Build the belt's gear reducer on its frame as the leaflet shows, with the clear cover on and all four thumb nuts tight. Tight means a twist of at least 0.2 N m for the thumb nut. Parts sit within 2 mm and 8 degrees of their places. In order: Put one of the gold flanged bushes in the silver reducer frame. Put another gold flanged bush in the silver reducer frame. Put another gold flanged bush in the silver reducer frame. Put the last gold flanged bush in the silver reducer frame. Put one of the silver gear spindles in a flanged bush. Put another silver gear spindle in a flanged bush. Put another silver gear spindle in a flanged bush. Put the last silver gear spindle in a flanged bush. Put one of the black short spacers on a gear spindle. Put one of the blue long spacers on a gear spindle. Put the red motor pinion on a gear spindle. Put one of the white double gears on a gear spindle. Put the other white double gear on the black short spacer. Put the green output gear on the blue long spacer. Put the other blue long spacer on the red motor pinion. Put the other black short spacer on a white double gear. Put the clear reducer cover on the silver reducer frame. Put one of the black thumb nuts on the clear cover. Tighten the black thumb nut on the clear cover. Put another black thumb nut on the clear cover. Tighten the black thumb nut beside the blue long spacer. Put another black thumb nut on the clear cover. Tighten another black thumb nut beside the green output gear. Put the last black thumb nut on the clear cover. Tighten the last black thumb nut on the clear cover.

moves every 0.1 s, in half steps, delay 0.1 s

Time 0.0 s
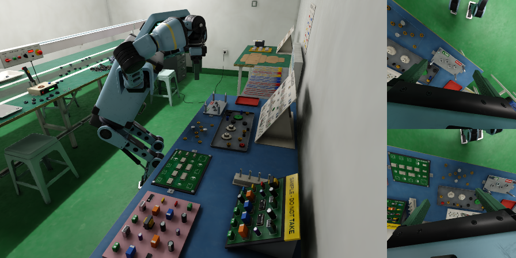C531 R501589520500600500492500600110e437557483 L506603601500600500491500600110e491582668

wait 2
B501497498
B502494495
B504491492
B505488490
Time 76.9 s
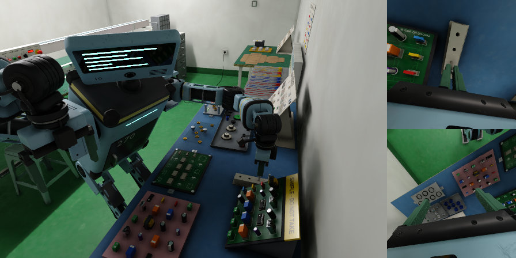C531 R431589350500600500558500581110e359557363 L561653426500600500534500594006e542607500

L497410512500498500500
L495410531500494500500
L489440566500488500500e515456567
L484476596500482502500e521476602
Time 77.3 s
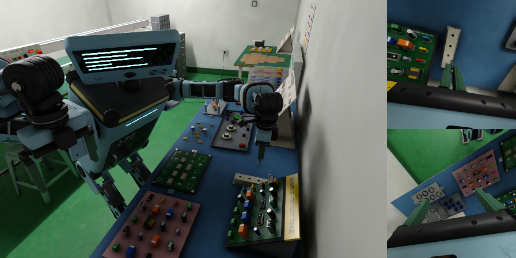C531 R431589350500600500558500581110e359557363 L560636431501600500531500595006e543600502

L481496609500478502500e518496611
L482504611502476502500
L482502611502478502500
L480502611502480502500
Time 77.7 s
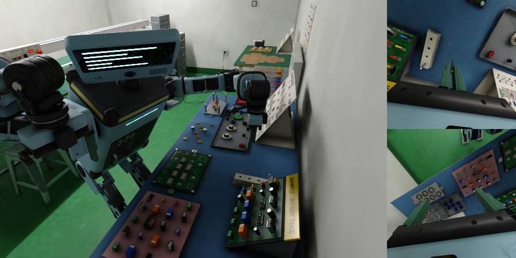C531 R431589350500600500558500581110e359557363 L556635457501600500513500599006e546598531

L480502611500480502500
L482502611500478502500
L482502611500478502500
L480500611502478500500
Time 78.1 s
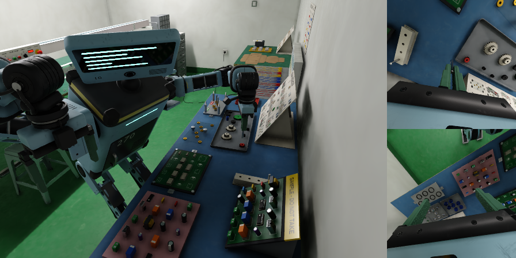C531 R431589350500600500558500581110e359557363 L551635481500600499497501600006e541600555

L480500611502476500500
L482502611500476502500
L482502611500478502500
L482502611500478502500
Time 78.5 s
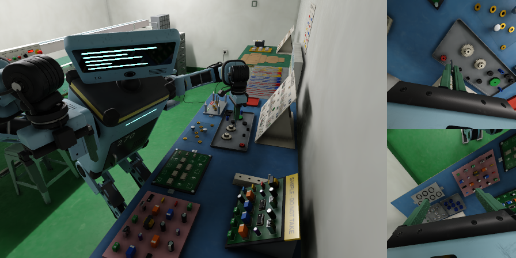C531 R431589350500600500558500581110e359557363 L547635505500600500480500598006e529602577

L481500609500476500500
L481500609502476500500
L479500609502478500500
L479500609500478502500
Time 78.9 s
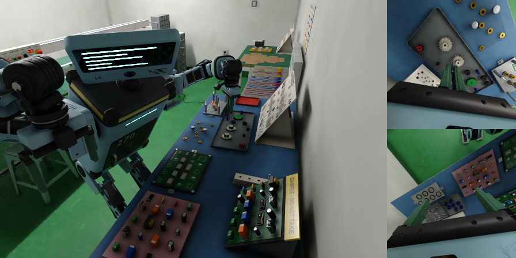C531 R431589350500600500558500581110e359557363 L542635529501600500463501593006e510603595

L481500609500476502500e402514559
L481500609502476500500e397502549
L481500609502478500500e390480542
L481500609500480500500e387456530
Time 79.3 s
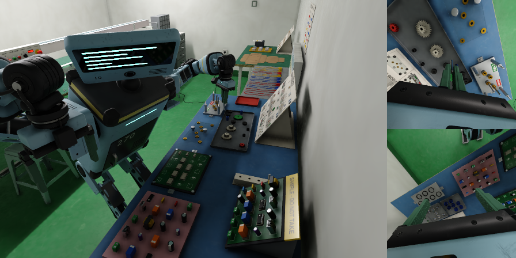C531 R431589350500600500558500581110e359557363 L537635553500600500447500585006e486603606

L481500607500480500500e387446520
L481498609502480500500e400450509
L483498608502480500500
L483500608500478500500
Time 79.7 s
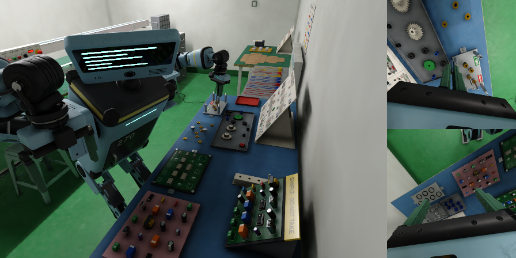C531 R431589350500600500558500581110e359557363 L533635577500600500435500576006e464594609

L481502609500478500500
L481508603500478500500
L486536576502484500500e468514499
L493562547502492500500e482524502
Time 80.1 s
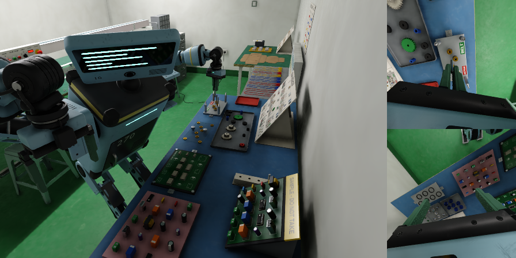C531 R431588350500600500558500581110e359557363 L529639598500600500424500565006e453594609

L498566520
L501554506
L500534500
L500518498
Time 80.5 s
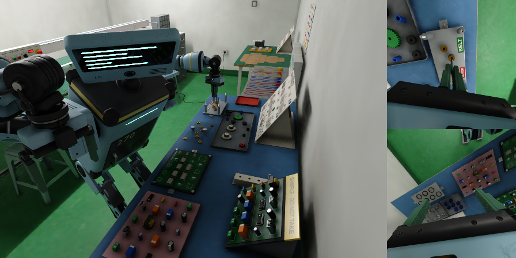C531 R431589350500600500558500581110e359557363 L529650601500600500424500565006e452597609

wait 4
L500500500
hold
hold
L500502500
L500506500
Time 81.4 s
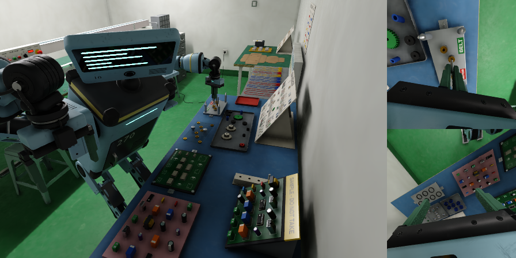C531 R431589350500600500558500581110e359557363 L529651601500600500424500565006e452598609

L500510500
L500510500
L500510502
L500510502
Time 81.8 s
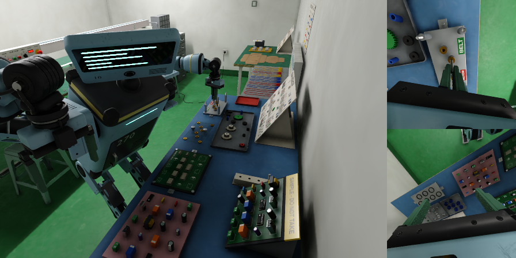C531 R431589350500600500558500581110e359557363 L529653601500600500424500565006e452598609

L500510500
L500510500
L500510500
L500510500
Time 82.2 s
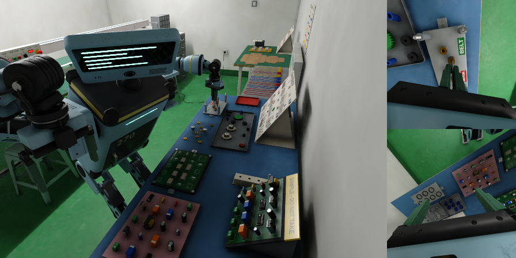C531 R431589350500600500558500581110e359557363 L529656601500600500424500565006e452598609

L500510500e500510500
L500508500
L500506500
hold
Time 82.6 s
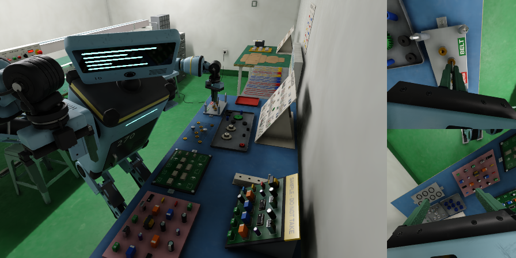C531 R431589350500600500558500581110e359557363 L529657601500600500424500565006e452600609

hold
L500500500
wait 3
L500500500500500500514
L500500500500500500508
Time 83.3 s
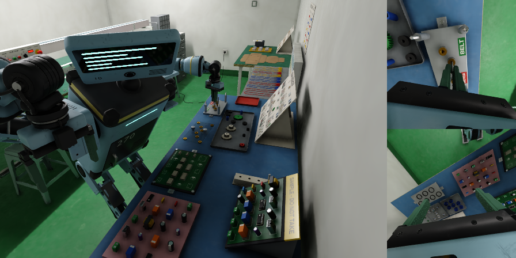C531 R431589350500600500558500581110e359557363 L529657601500600500424500565008e452599609

hold
hold
L500498500
L500490500
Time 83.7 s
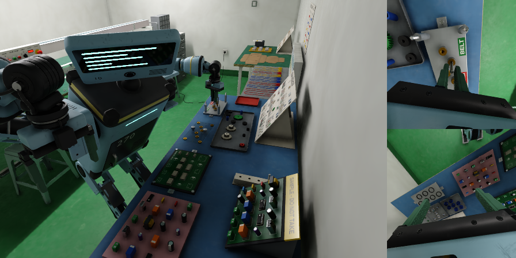C531 R431589350500600500558500581110e359557363 L529657601500600500424500565014e452599609

L500474496
L503450490
L507444469500502500500e512490501
L513462434500508500500
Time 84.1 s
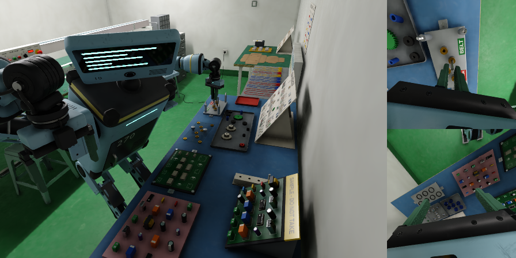C531 R431589350500600500558500581110e359557363 L529649600500600500424500565014e453597609

L520482407500514500500
L523494397500516500500
L523500395500516500500e564506501
L523500395498514500500
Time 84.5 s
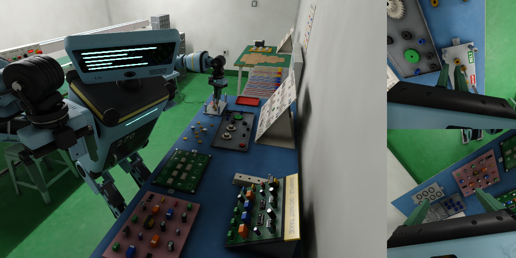C531 R431589350500600500558500581110e359557363 L534646580500600501431500572014e465596609

L523500395498514500500
L523500395500514502500
L523500395500514500500
L523500395498514500500
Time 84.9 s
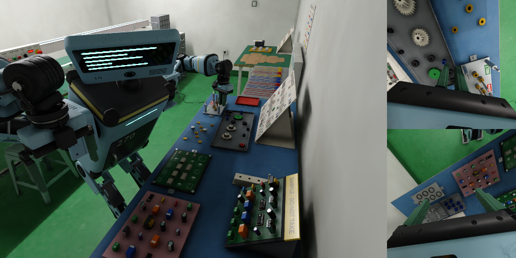C531 R431589350500600500558500581110e359557363 L539645556500600501439499579014e485597606

L521500395498514500505
L523500395500516500500
L523502395500516500500
L523500395498516500500
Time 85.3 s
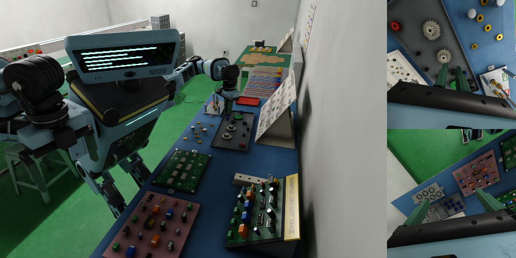C531 R431589350500600500558500581110e359557363 L544646533500600501448499586019e508601597

L523500397500516500500
L523500397500514498500
L523500395500514498500e579522415
L523500395500516500500
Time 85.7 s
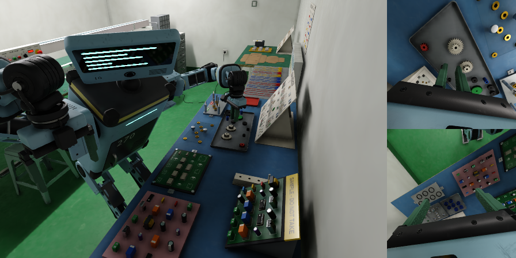C531 R431589350500600500558500581110e359557363 L550646510500600500458500591019e528608579

L523498395500516500505
L521500395498516500500
L521500395498516498500
L523502395500516498500
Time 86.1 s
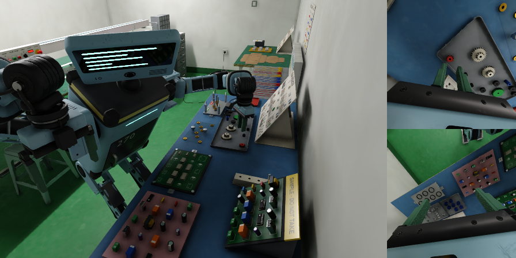C531 R431589350500600500558500581110e359557363 L555646487499600500470500595024e540611557

L523502395500514500500e530488400
L523500395500514500500e522476403
L523498395498514498503
L523500395498514498500
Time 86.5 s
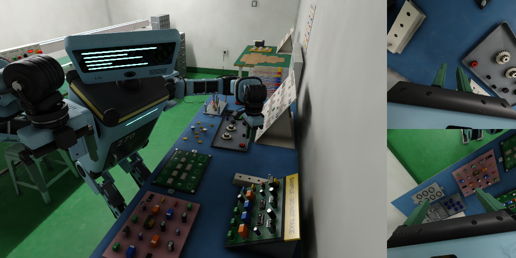C531 R431589350500600500558500581110e359557363 L560646464499600501480499598024e546608534

L523500395498514498495
L523500395500514498500
L523500397500514500500
L524504401498516500500
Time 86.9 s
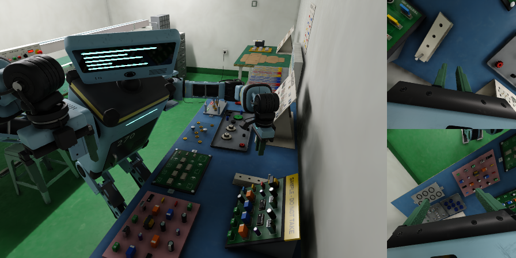C531 R431589350500600500558500581110e359557363 L565646441499600501491499600022e545607510

L521510413498514498500
L516518438500510498500
L510520461
L506518483
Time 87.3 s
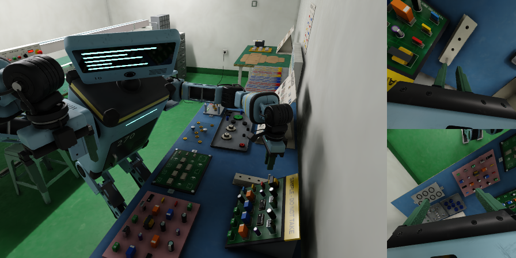C531 R431589350500600500558500581110e359557363 L569648424499600501500499600022e539606493

L504512496498500498500
hold
hold
hold
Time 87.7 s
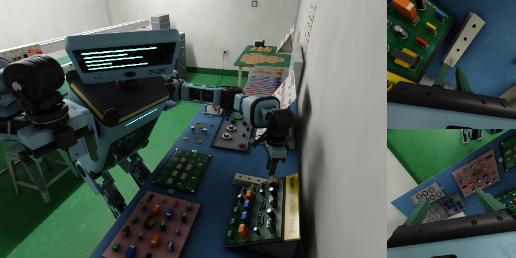C531 R431589350500600500558500581110e359557363 L569650423500600500500500600022e539606493

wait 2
L502508502
L502518502
L502530502
L502534500
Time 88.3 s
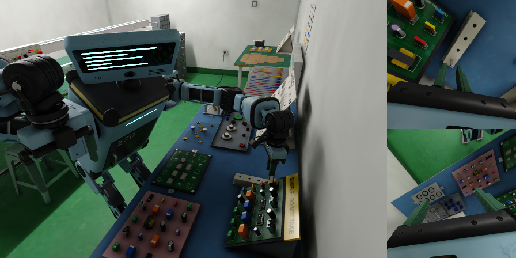C531 R431589350500600500558500581110e359557363 L570653423500600500500500600022e540608493

L500530500
L500522500
hold
L500502500
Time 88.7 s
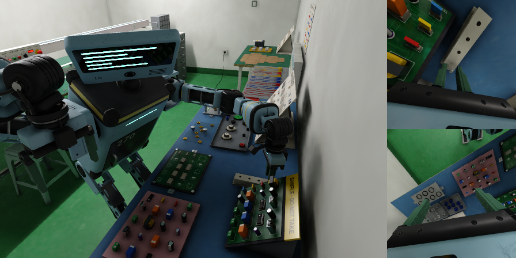C531 R431589350500600500558500581110e359557363 L570659423500600500500500600022e540611494

L500500500500500500478
hold
hold
hold
hold
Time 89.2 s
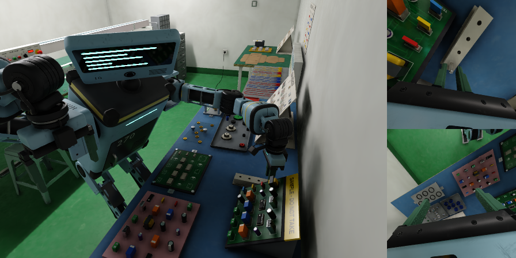C531 R431589350500600500558500581110e359557363 L570659423500600500500500600012e540611494

hold
hold
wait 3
L500488500
L500474500
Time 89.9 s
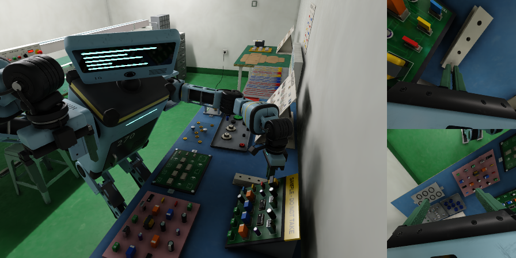C531 R431589350500600500558500581110e359557363 L570659423500600500500500600006e540610494

L500450500
L498430502
L497412508
L492410523500498500500
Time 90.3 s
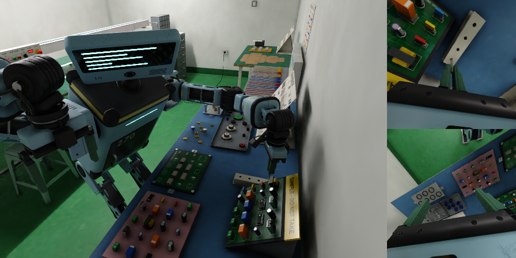C531 R431589350500600500558500581110e359557363 L570646424500600500500500600006e540603494

L484436554500490500500e521470562
L473472585500484500500e532480597
L469494602500482502500e529480618
L465500604500482502500e519486619
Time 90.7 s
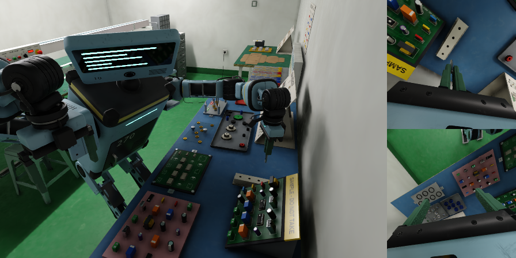C531 R431589350500600500558500581110e359557363 L565635437501600500492501600006e545597513

L465502604500482502500
L467504606502484502500
L469502608502484504500
L471502608502484502500
